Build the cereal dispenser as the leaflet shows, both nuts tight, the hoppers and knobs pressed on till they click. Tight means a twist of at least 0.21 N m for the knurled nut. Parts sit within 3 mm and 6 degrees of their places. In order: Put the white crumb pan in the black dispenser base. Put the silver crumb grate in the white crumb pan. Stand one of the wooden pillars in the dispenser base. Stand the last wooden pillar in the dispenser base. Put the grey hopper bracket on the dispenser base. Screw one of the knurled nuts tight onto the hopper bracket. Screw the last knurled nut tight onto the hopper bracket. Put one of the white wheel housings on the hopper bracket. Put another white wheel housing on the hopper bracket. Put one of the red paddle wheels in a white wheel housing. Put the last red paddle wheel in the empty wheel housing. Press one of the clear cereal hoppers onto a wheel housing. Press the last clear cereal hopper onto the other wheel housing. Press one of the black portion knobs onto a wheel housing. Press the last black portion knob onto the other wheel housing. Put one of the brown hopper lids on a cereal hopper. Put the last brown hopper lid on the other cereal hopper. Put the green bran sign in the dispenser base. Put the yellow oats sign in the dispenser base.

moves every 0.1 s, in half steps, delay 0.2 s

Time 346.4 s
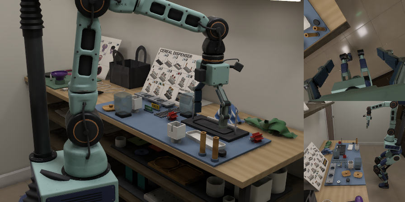C517 R547600528500600500539500408138e462510518

hold
B500501500
B502504502
B503507504
B505511506
B506515507
B508519509
B509522510
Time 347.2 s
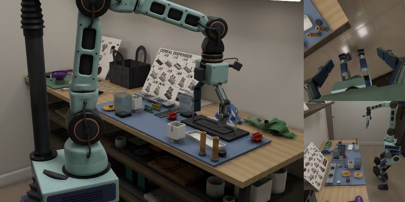C517 R547600532500600500540500408138e462510521

B510524512
B511527514
B513530515
B514533516
B514535517
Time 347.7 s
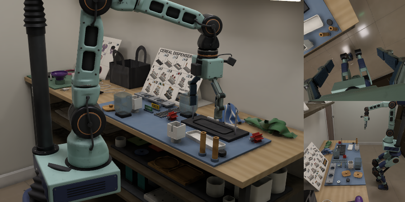C517 R546600550500600500544500410138e461510535

B514535517
B515537518
B516539519
B516540519
B516539519
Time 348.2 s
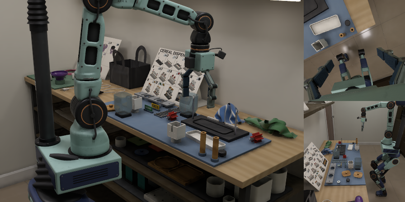C517 R542600576500600500549500413138e459510556

B516538519
B516538519
B515537518
B515537518
B514535517
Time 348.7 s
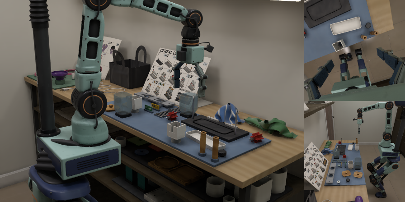C517 R537600607500600500556500417138e455510580

B514533516
B513531515
B512528514
B510525512
B509522511
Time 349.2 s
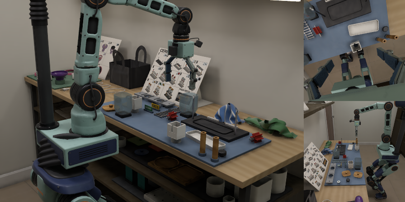C517 R530600632500600500561500421138e451510601

B508519509
B507515508
B505512506
B503508504
B502505502
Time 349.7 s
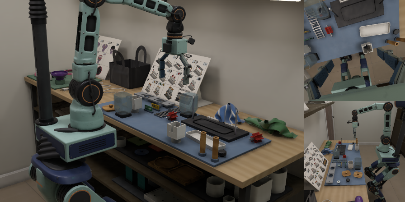C517 R525600648500600500564500423138e447510613

hold
hold
hold
hold
hold
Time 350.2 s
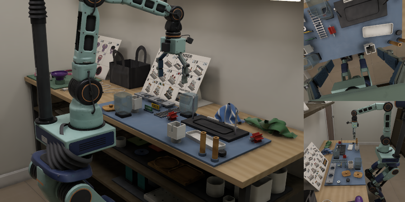C517 R524600651500600500564500423138e446510616

R500498500
R500488500e500488500
R500472500e500470500
R500458500e500458500
R500448500e499456498
R500448500e497458499
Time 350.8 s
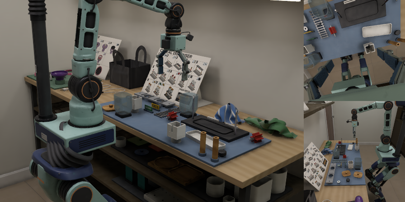C517 R524595651500600500564500423138e446507616

R500454500e500460500
R500460500e500460500
R500460500e500458500
R500460500e500458500
R500460500e501458502
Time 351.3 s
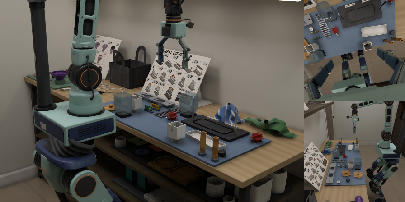C517 R524582651500600500564500423138e446495615

R500462500e501458502
R500468500e503458501
R500480500e503468501
hold
hold
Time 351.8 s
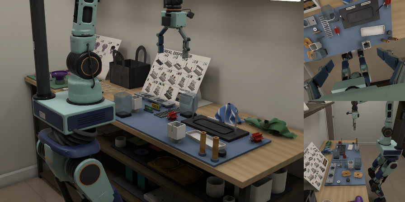C517 R524572651500600500564500423138e446484616

hold
hold
hold
R507506497500494500460
R514516492500486500460
R520528485500478500460
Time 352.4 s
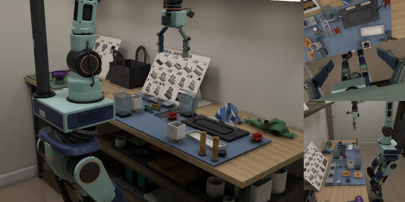C517 R524572651500600500564500423138e446482616

R523536482500472500460
R526542479500468500470
R529544477500466500500
R531544474499466498500
R529544475499464498500
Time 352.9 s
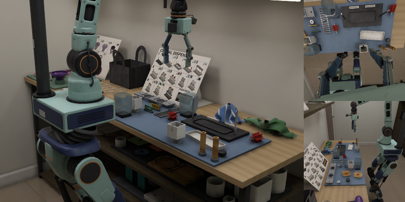C517 R530580647500600500579500439094e451483618

R527542476500464500500
R528542478500466500500
R529544477501464497500
R529546477499464498500
R529544477500466500500
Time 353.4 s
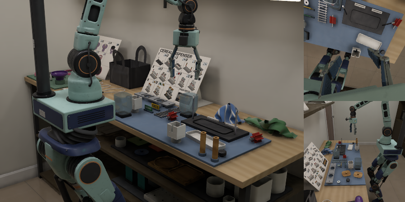C517 R538592641499600500595501468092e461485621

R529544477500466500500
R531544476499466498500
R529542477499466498500
R529544477499464498500
R529544477502464499500
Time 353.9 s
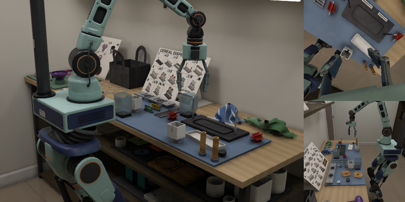C517 R546604634499600500600501501092e472489622

R529542477502464499500
R529542477499466498500
R526546479499466498500
R525548481499468498500
R522556485500476500500
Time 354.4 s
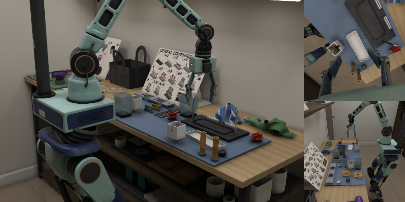C517 R554616628499600500594500534092e483495621

R517566489500484500500
R508574494499490498500
R501568502501496497500
R496552502
R499536498
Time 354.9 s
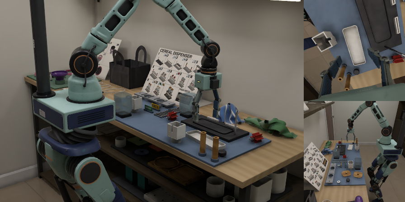C517 R559633625499600500585501553092e495503619

R500520500
hold
hold
hold
R504518498
